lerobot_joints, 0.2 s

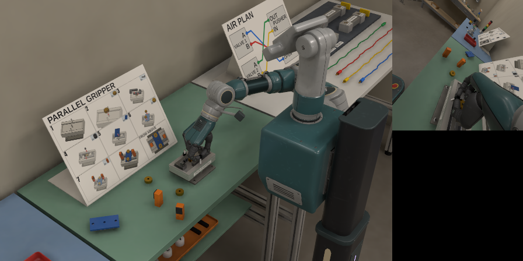R joints 66 50 -74 122 85 -59 -17, 410 -20 64, 1 1 -100, 12 99 1, 1, tips 17 34 106, 19 56 108, 7 45 62, -10 43 56, -22 42 51. Torso joints 625. Base. Camera -443 1046 1162, 51 -63 -59, -78 -63 0
{"j1.pos": 65.6, "j2.pos": 50.4, "j3.pos": -73.8, "j4.pos": 121.9, "j5.pos": 84.9, "j6.pos": -59.1, "j7.pos": -16.9, "grip.pos": 1, "thumb_x.pos": 17.3, "thumb_y.pos": 34.3, "thumb_z.pos": 106.2, "index_x.pos": 18.6, "index_y.pos": 56.4, "index_z.pos": 107.5, "middle_x.pos": 6.8, "middle_y.pos": 44.8, "middle_z.pos": 62.5, "ring_x.pos": -9.9, "ring_y.pos": 42.6, "ring_z.pos": 56.4, "little_x.pos": -22.0, "little_y.pos": 41.5, "little_z.pos": 51.1, "t1.pos": 624.5, "forward.pos": 0.0, "left.pos": 0.0, "turn_left.pos": 0.0}

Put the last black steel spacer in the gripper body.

{"j1.pos": 65.1, "j2.pos": 50.4, "j3.pos": -74.0, "j4.pos": 121.6, "j5.pos": 84.6, "j6.pos": -58.8, "j7.pos": -17.2, "grip.pos": 0, "thumb_x.pos": 18.2, "thumb_y.pos": 40.2, "thumb_z.pos": 104.1, "index_x.pos": 19.6, "index_y.pos": 49.4, "index_z.pos": 103.5, "middle_x.pos": 6.7, "middle_y.pos": 44.8, "middle_z.pos": 62.8, "ring_x.pos": -10.0, "ring_y.pos": 42.7, "ring_z.pos": 56.2, "little_x.pos": -21.7, "little_y.pos": 41.5, "little_z.pos": 51.0, "t1.pos": 624.5, "forward.pos": -0.1, "left.pos": -0.1, "turn_left.pos": 0.0}
